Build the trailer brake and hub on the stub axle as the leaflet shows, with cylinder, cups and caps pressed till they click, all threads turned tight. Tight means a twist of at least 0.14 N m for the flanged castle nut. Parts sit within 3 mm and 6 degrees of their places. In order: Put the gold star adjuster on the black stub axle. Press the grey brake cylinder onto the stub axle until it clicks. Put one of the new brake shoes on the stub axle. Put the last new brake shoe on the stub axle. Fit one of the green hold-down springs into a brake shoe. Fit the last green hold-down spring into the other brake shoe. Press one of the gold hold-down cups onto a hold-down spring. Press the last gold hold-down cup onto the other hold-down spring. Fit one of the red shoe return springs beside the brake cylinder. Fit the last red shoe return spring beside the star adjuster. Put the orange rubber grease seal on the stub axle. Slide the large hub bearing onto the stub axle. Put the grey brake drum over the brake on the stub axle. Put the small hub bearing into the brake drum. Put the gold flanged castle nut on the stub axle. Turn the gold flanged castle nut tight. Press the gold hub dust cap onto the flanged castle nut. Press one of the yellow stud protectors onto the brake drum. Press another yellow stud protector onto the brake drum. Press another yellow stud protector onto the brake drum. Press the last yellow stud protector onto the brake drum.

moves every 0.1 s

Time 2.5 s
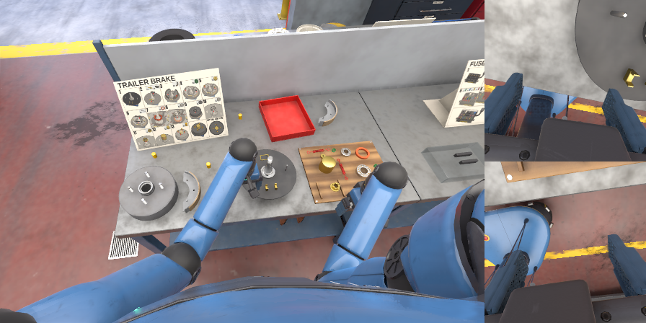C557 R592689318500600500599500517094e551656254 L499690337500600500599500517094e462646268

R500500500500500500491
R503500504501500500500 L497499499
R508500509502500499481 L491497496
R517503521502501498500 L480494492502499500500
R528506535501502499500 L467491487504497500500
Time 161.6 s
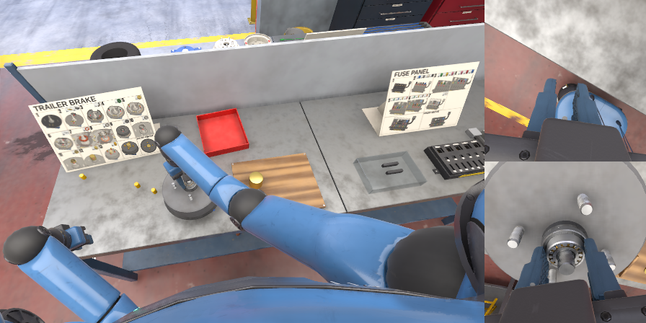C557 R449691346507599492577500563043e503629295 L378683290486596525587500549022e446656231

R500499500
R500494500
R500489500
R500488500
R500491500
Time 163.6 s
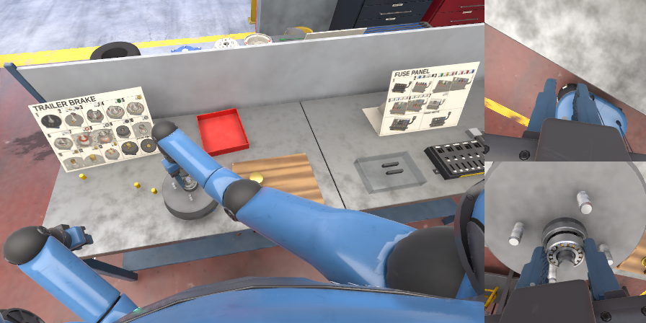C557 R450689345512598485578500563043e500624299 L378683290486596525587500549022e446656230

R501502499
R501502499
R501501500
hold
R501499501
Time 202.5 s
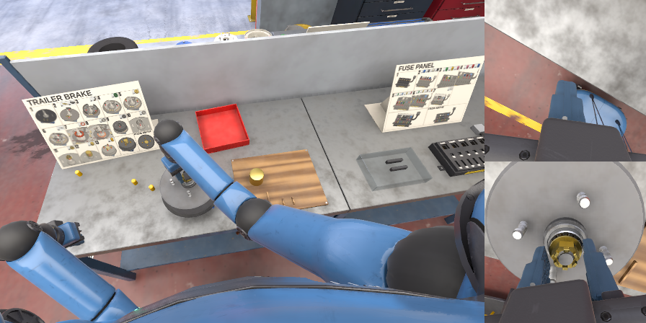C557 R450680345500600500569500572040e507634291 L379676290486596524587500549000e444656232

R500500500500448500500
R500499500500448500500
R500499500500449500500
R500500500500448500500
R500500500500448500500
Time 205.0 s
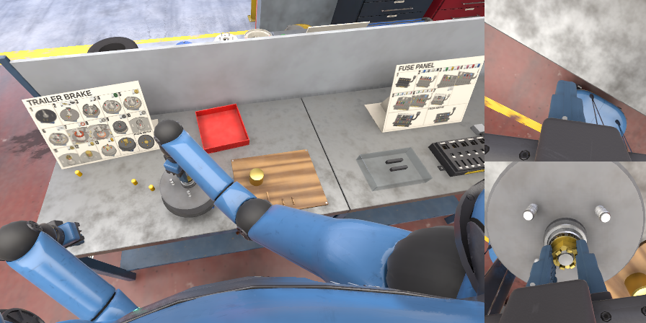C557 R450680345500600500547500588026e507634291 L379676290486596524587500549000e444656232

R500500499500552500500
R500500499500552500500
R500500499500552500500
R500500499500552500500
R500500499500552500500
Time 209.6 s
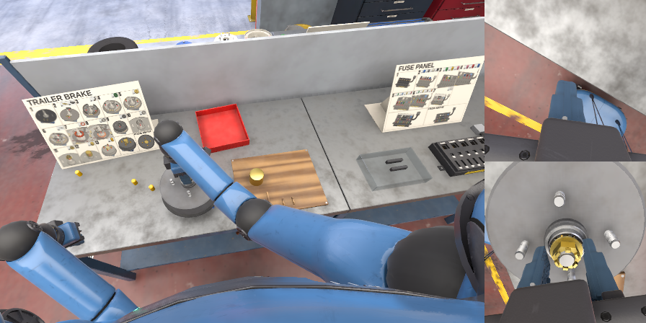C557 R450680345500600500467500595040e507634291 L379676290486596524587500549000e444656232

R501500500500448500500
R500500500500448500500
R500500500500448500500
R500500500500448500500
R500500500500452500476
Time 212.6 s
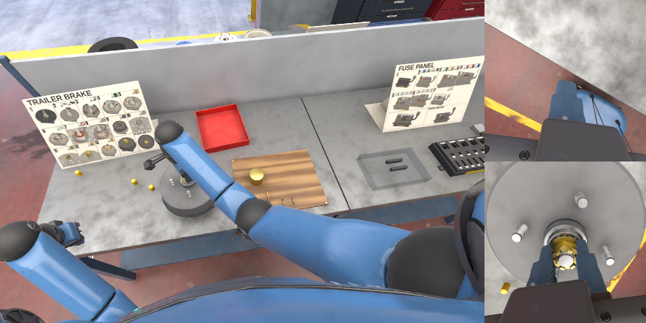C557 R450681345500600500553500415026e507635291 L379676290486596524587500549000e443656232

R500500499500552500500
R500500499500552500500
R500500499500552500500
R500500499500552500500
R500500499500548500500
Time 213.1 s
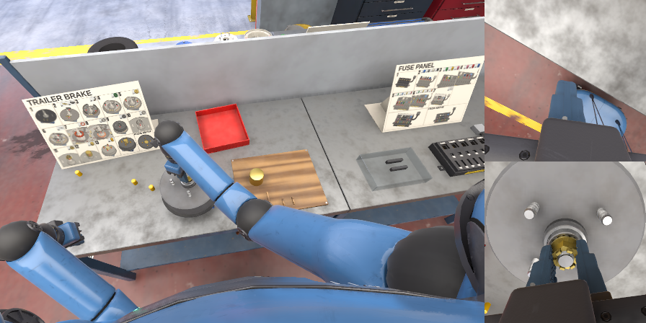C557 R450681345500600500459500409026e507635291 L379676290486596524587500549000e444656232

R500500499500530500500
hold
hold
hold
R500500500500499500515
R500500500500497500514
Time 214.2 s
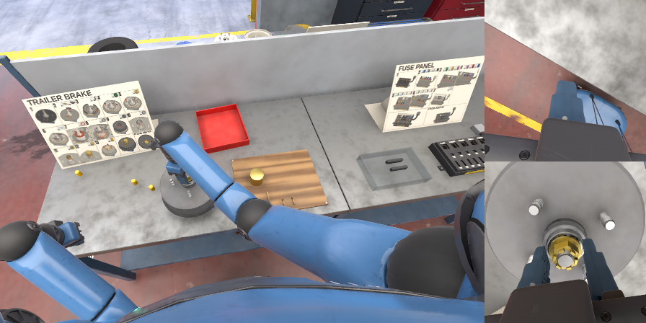C557 R450681345500600500489500401040e507635291 L379676290486596524587500549000e444656232

R500500500500448500500
R500499500500448500500
R500499500500448500500
R500500500499448500500
R500500499499449500500
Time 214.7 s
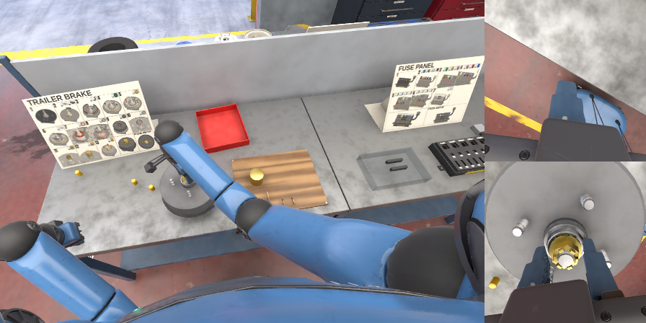C557 R450681345500600500577500436040e507634291 L379676290486596524587500549000e444656232

R501500500500449500500
R501500500500448500500
R500500500500448500500
R500499499500448500500
R500500499500448500500
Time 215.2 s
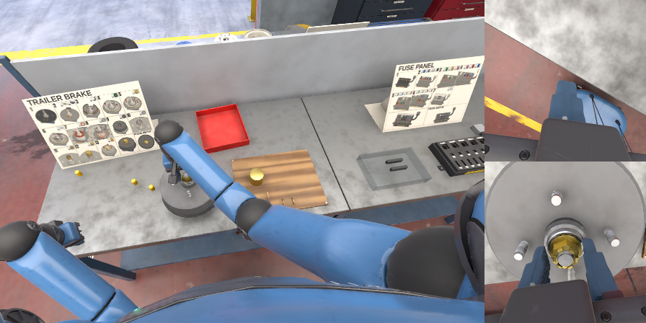C557 R450681345500600500595500530040e507634291 L379676290486596524587500549000e444656232

R500500500500448500500
R500500500500448500500
R500499500500448500500
R500500500500448500500
R500500500500448500500
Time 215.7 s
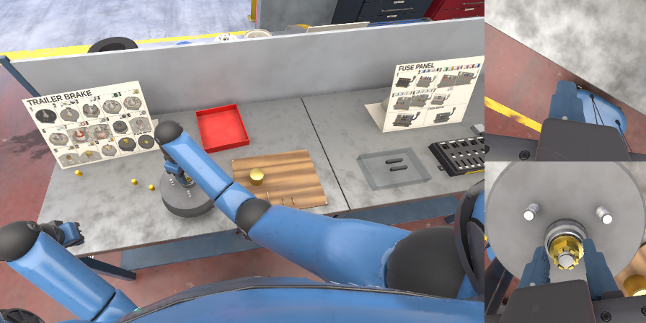C557 R450681345500600500526500596040e507634291 L379676290486596524587500549000e444656232

R500500500500448500500
R500499500500448500500
R501499500500448500500
R501500500500448500500
R500500500500448500500
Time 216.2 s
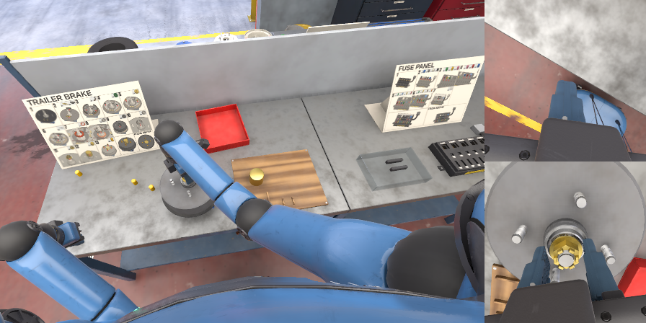C557 R450681345500600500433500574040e507634291 L379676290486596524587500549000e444656232

R500500500500448500500
R500500500500449500500
R500500499500452500476
R500499499500472500500
hold
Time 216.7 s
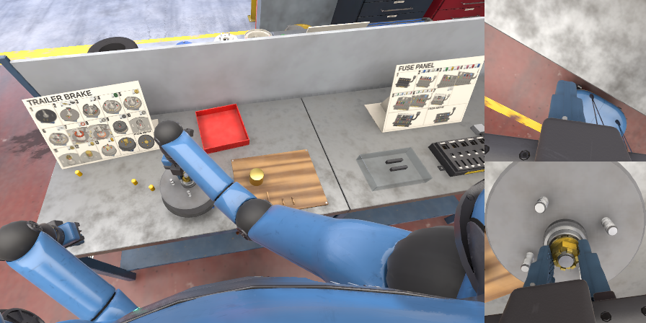C557 R450681345500600500400500509027e507634291 L379676290486596524587500549000e444656232

R500500500500502500500
R500500500500507500500
R500500500500524500500
R500500500500543500500
R501500500500551500500
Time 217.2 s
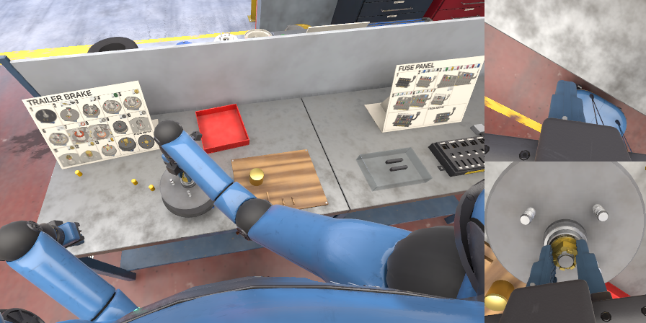C557 R450681345500600500415500553026e507634291 L379676290486596524587500549000e444656232

R501500500500552500500
R501500500500552500500
R501500500500552500500
R501500500500552500500
R501500500500552500500
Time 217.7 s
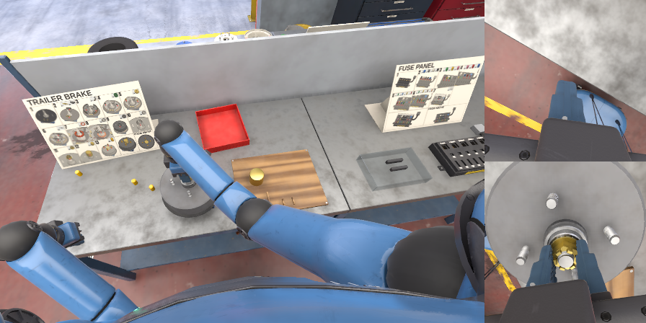C557 R450681345500600500499500600026e507634291 L379676290486596524587500549000e444656232

R501500499500552499500
R501500499500552499500
R501500499500552500500
R501500499500552500500
R501500499500552500500
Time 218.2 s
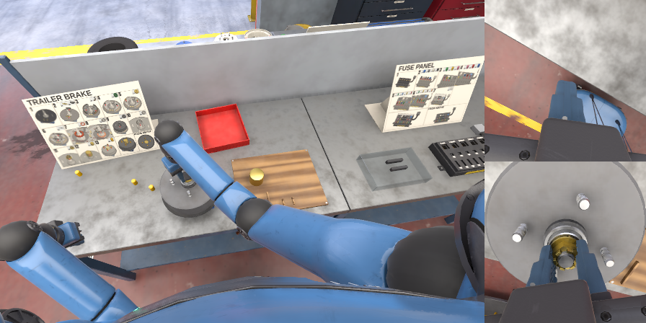C557 R450681345500600500583500555026e507634291 L379676290486596524587500549000e444656232

R501500499500552500500
R501500499500552500500
R501500498500552500500
R500500498500552500500
R500500498500552500500
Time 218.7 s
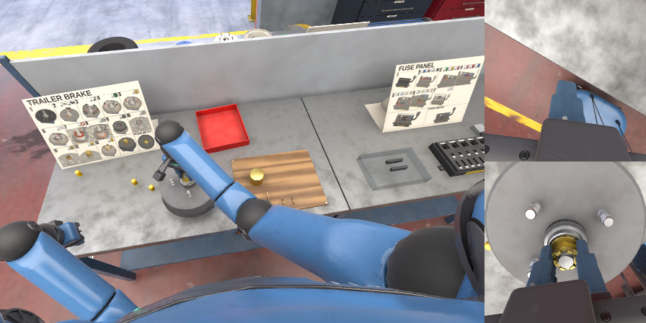C557 R450681345500600500592500460026e507635291 L379676290486596524587500549000e444656232

R500500498500552500500
R500500499500552500500
R500500499500552500500
R500500499500551500500
R500500499500552500500
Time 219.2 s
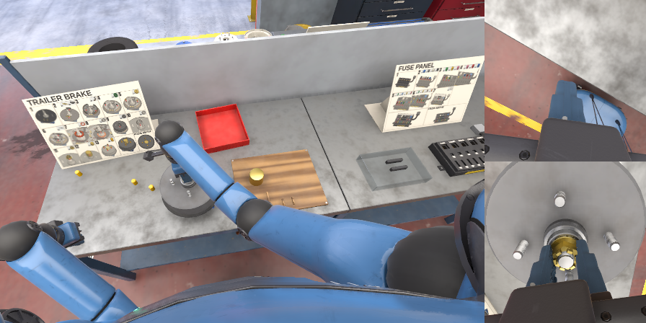C557 R450681345500600500517500401026e507635291 L379676290486596524587500549000e444656232

R499500499500552500500
R499500499500552500500
R499500499500549500500
R499500500500530500500
R500500500500510500500
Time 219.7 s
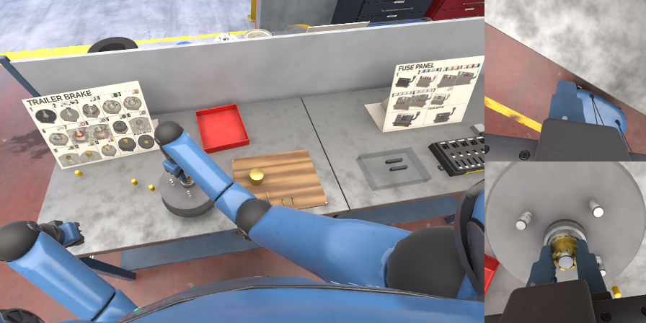C557 R450681345500600500443500417026e507635291 L379676290486596524587500549000e443656232

hold
hold
R499500500500498500514
R499500500500497500500
R499500500500497500500
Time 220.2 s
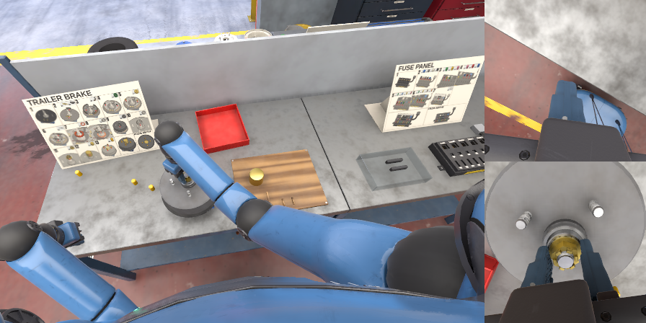C557 R450681345500600500445500416040e507635291 L379676290486596524587500549000e443656232

R500500500500493500500
R500500500500475500500
R501500500500457500500
R501499500500450500500
R500499500500449500500
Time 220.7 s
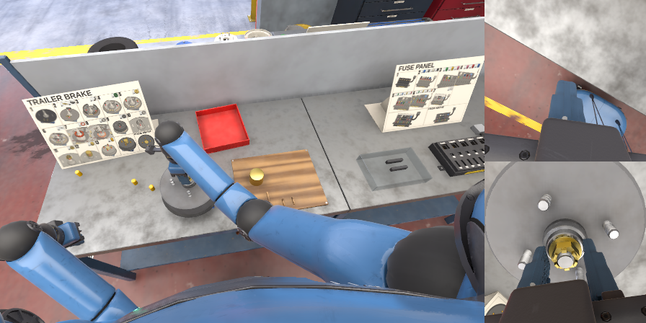C557 R450681345500600500508500400040e507635291 L379676290486596524587500549000e444656232

R500499500500448500500
R500500499499448500500
R500500499499448500500
R500500500500448500500
R500500500500448500500
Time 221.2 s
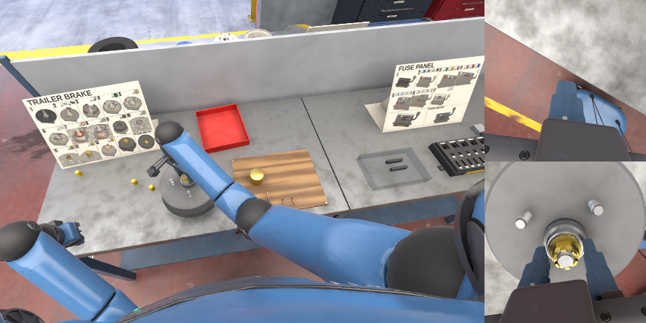C557 R450681345500600500588500453040e507634291 L379676290486596524587500549000e444656232

R500500500500448500500
R500499500500448500500
R501500500500448500500
R500500500500448500500
R500500500500448500500
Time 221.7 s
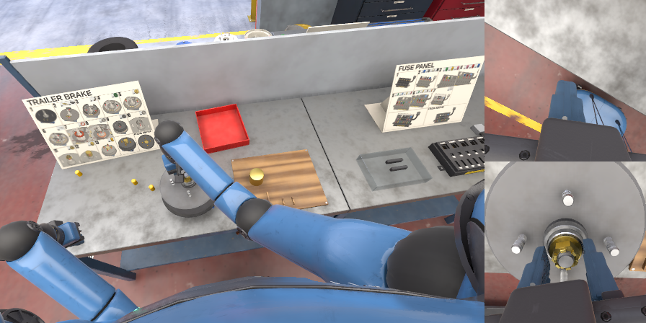C557 R450681345500600500588500548040e507634291 L379676290486596524587500549000e444656232

R500499500500448500500
R501499499500448500500
R500500499500448500500
R500500500500448500500
R500500500500448500500
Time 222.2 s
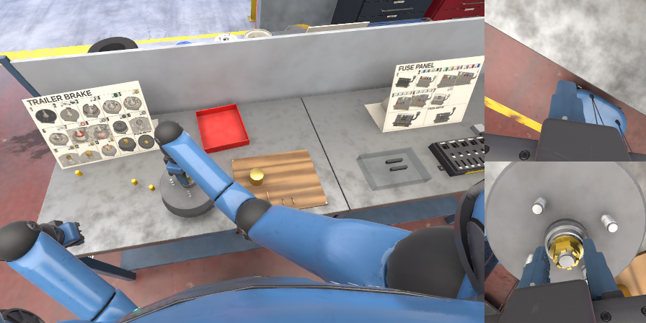C557 R450681345500600500507500600040e507634291 L379676290486596524587500549000e444656232

R500500500500448500500
R500500500500448500500
R500499500500448500500
R501499500500449500500
R500500500500448500500
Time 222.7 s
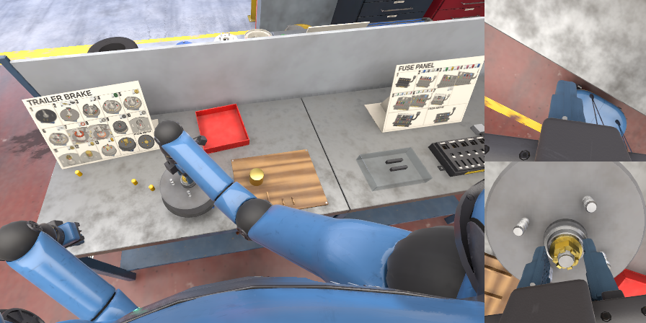C557 R450681345500600500420500560040e507634291 L379676290486596524587500549000e444656232

R500500500500448500500
R500500500500452500460
R500500500500472500500
hold
R500499500500502500500
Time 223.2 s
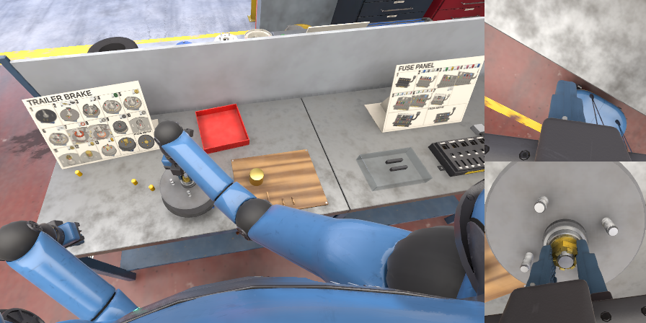C557 R450681345500600500401500510027e507634291 L379676290486596524587500549000e444656232

R500499500500504500500
hold
hold
R500499500500522500500
R500499500500544500500
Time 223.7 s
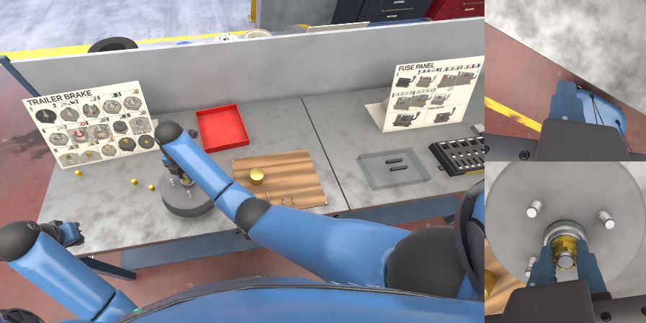C557 R450681345500600500406500535026e507634291 L379676290486596524587500549000e444656232

R500499499500550500500
R500499499500550500500
R500499499500551500500
R500499499500551500500
R501499499500551500500
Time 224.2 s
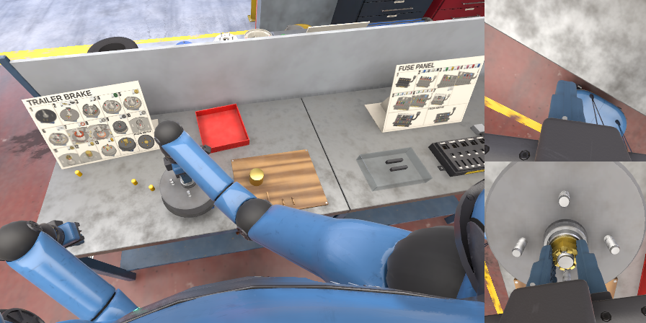C557 R450681345500600500467500594026e507634291 L379676290486596524587500549000e444656232

R501499499500551500500
R500499499500551499500
R500499499500551500500
R500499499500551500500
R501499499500551500500
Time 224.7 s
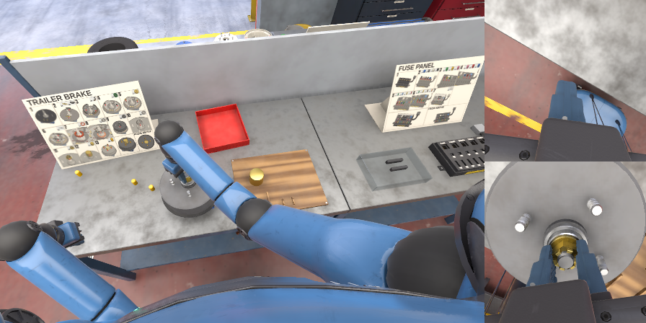C557 R450681345500600500567500574026e507634291 L379676290486596524587500549000e444656232

R500499499500551500500
R500499499500550499500
R500499499500550500500
R500499499500551500500
R500499499500551500500
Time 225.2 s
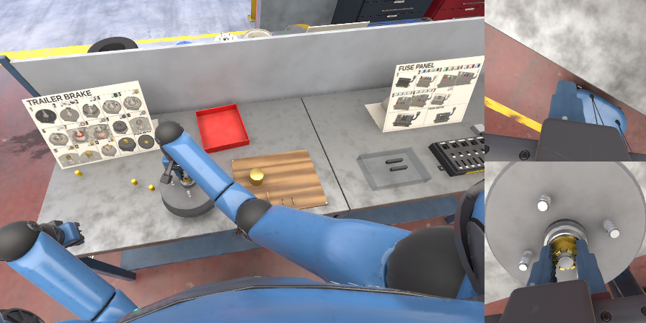C557 R450681345500600500599500486026e507634291 L379676290486596524587500549000e444656232

R500499499500551500500
R500499499500551500500
R500499499500551500500
R500499499500551500500
R500499499500551500500
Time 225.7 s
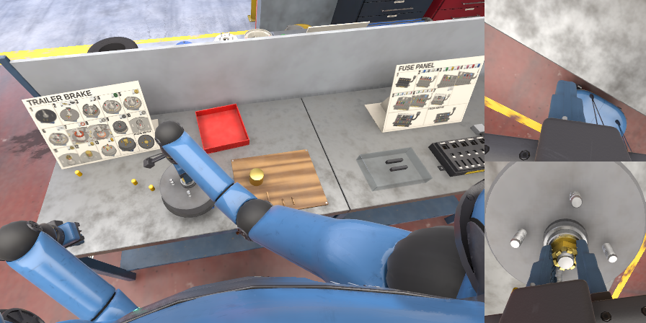C557 R450681345500600500544500410026e507635290 L379676290486596524587500549000e444656232

R500499499500551500500
R500499499500548500500
R500499499500533500500
R500499499500518500500
R500499499500512500500
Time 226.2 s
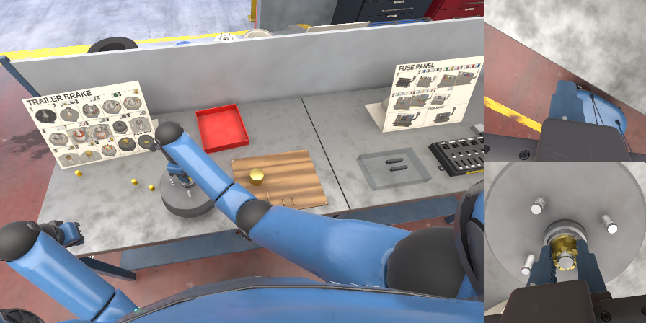C557 R450681345500600500482500402026e507635290 L379676290486596524587500549000e444656232

R500499499500511500500
R500499499500511500500
R500499499500511500500
R500499499500511500500
R500499499500510500500
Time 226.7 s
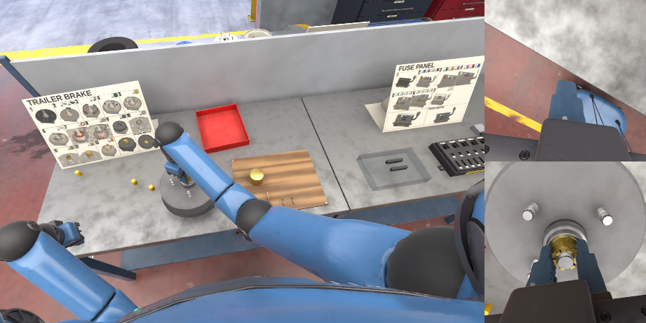C557 R450681345500600500464500407027e507635290 L379676290486596524587500549000e444656232

R500499499500508500500
R500499499500498500500
R500499499500495500500
hold
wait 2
R500499499500502500500
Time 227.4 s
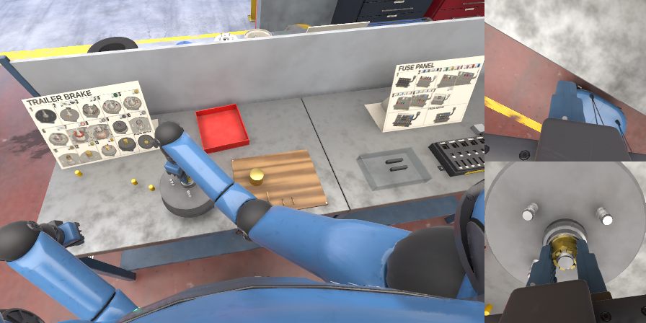C557 R450681345500600501465500406026e507635290 L379676290486596524587500549000e444656232

R500499499500504500500
R500499499500504500500
R500499499500504500500
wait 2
R500499499500502500514
hold
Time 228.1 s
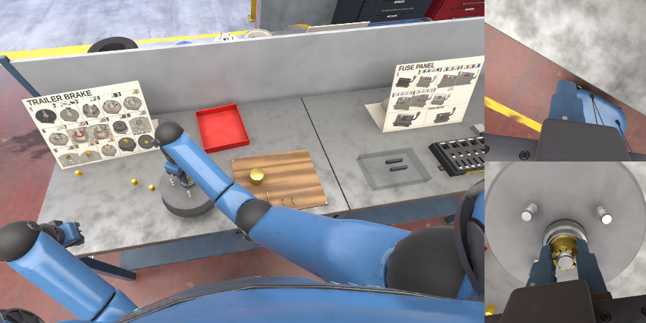C557 R450681345500600501463500407027e507635290 L379676290486596524587500549000e444656232

hold
hold
hold
R501500500
hold
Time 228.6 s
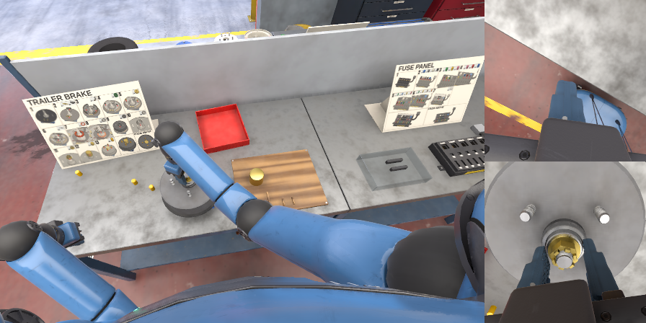C557 R450681345500600501462500408041e507635291 L379676290486596524587500549000e444656232

hold
hold
hold
R500493500500500500504
R502486501500500500515
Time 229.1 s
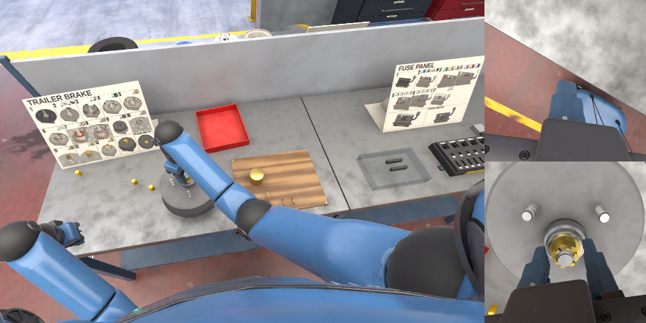C557 R450679345500600501462500408041e507635291 L379676290486596524587500549000e444656232

R512483503
R524485506501500501526
R539494510502501502500
R551503513502501502509
R558510513
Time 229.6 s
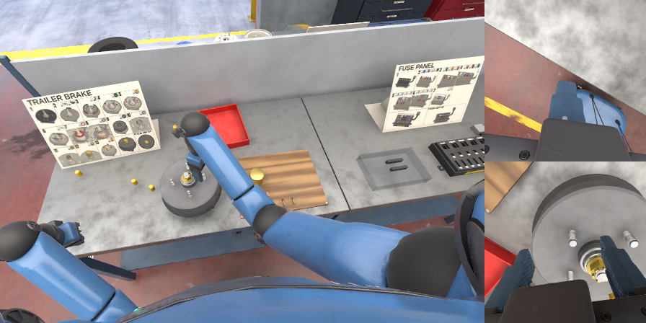C557 R469676350497600503461502408078e517640289 L379676290486596524587500549000e444656232

R559515514
R557520513499500498500
R556523513498500497500
R553525512498500497500
R548525511
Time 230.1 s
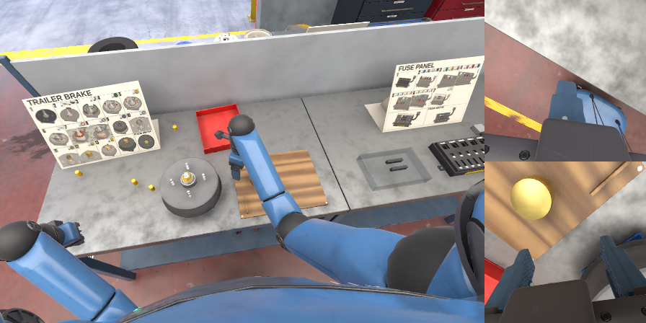C557 R500688357500600501461500408078e532646286 L379676290486596524587500549000e444656232

R540522509
R533519507
R522513505
R512507503
hold
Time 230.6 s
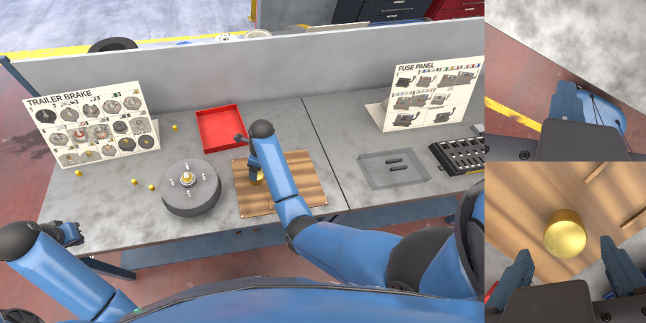C557 R513696360500600501461500408078e538648285 L379676290486596524587500549000e443656232

hold
R500500500499500500500
hold
hold
R500509499501499500500
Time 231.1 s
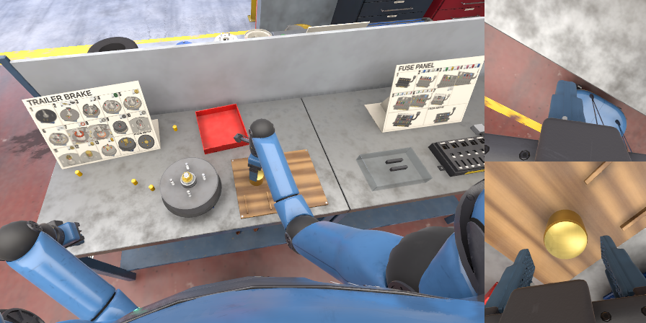C557 R513696360500600500461500408078e538648285 L379676290486596524587500549000e443656232

R500519499501498500500
R500527499500498500500
R500529500500498500500
R500523500
R500513500
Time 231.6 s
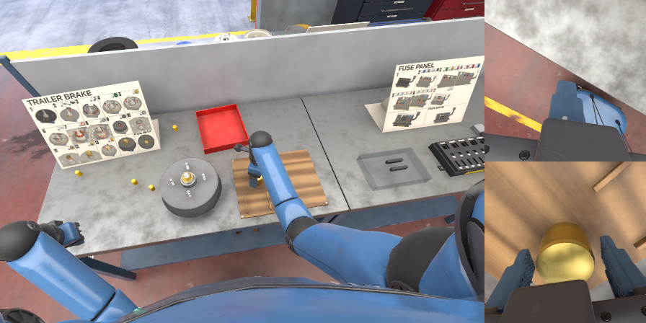C557 R513710360500600500464500407078e538648284 L379676290486596524587500549000e444656232

hold
hold
R500499500500500500466
R500500500
hold
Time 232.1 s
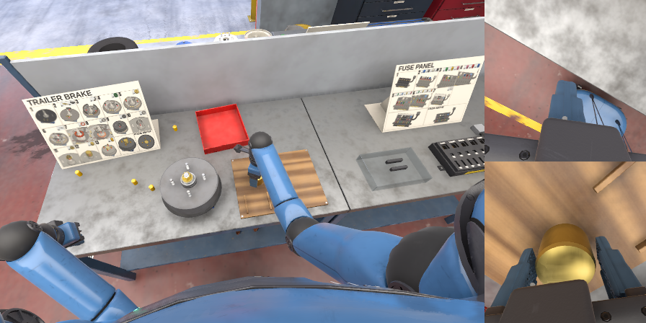C557 R513710360500600500464500407061e538648284 L379676290486596524587500549000e444656232

hold
hold
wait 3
R498494499
R494487498
R485477497
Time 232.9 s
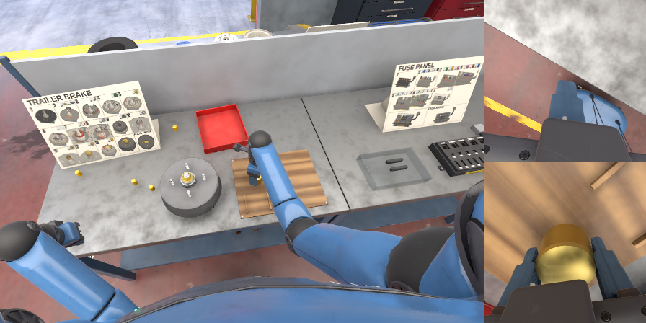C557 R512708360500600500464500407059e538649284 L379676290486596524587500549000e443656232

R474469494
R462463491
R454460489500500500500
R451459489501500501500
R450460489502500502500
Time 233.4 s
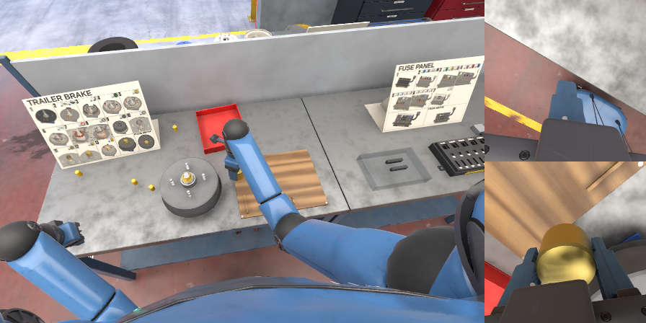C557 R494690356500600501464501407059e529646286 L379676290486596524587500549000e444656232

R449463489503500503500
R448466489504500504500
R447471488504500504500
R447478488
R453487488498500499500
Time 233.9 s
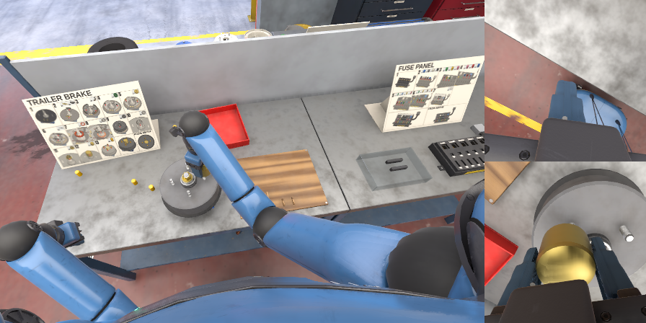C557 R462671349495600508464505407059e515640289 L379676290486596524587500549000e443656232

R461494489495500497500
R475499493495500497500
R487501496496500497500
R496501498
hold
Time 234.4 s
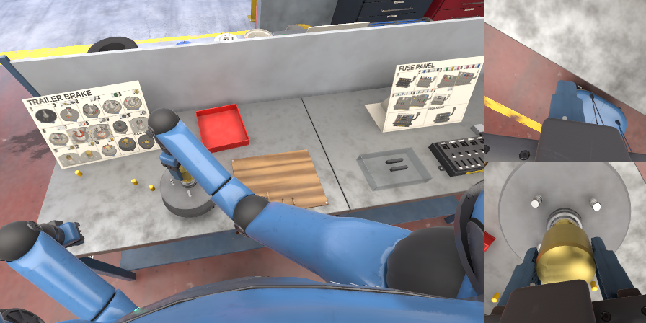C557 R450670345500600500464500407059e506633292 L379676290486596524587500549000e444656232

hold
hold
R500501500500499500500
R501504500
R502510500
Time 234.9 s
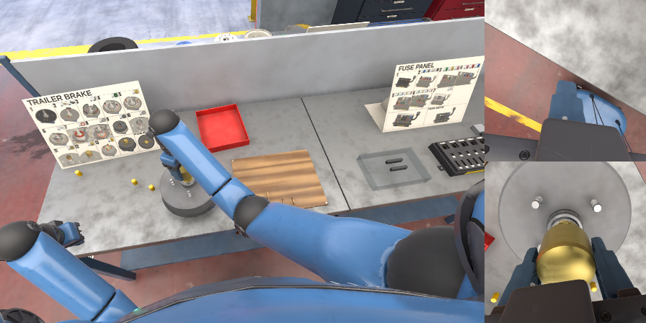C557 R450670345500600500465500406059e506633292 L379676290486596524587500549000e444656232

R501515500
R501519499
R500521499
R500519500
R500515500
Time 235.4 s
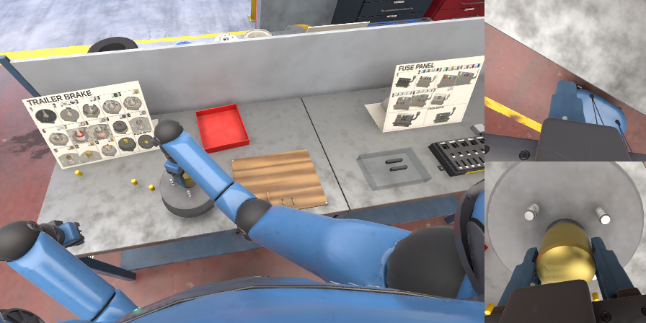C557 R450681345500600500465500406059e507635291 L379676290486596524587500549000e443656232

R500510500
R500506500
R501506500
hold
hold
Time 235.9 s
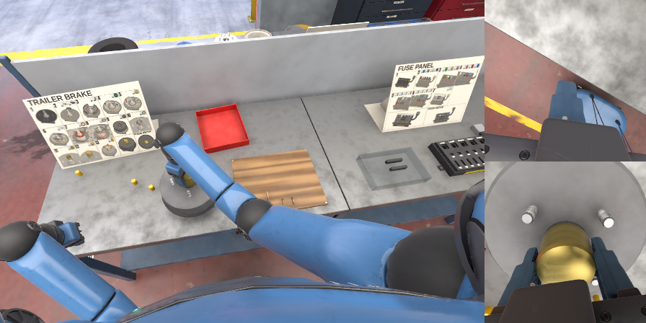C557 R450683346500600500465500406059e507635291 L379676290486596524587500549000e443656233

R500504500
R500502499
R500500500
R501498500
hold
